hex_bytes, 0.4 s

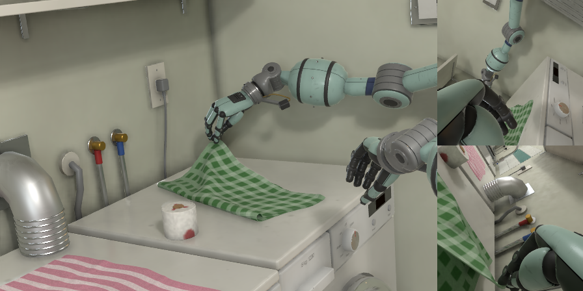R -47 396 1707, -51 84 18, -72 -30 -63, 0, tips 12 52 123, 22 47 125, 2 51 127, -13 47 122. L 220 376 1110, -38 81 44, -15 41 -90, 25, tips 15 -27 124, 21 -67 125, 4 -66 125, -13 -67 122. Camera 501, -2 24 97, 99 10 0

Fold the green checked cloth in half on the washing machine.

7EC7DE80B8717F1769FFF800800800800800800800800800800800800800800800800800800BE1800800800800800800800800800800800800
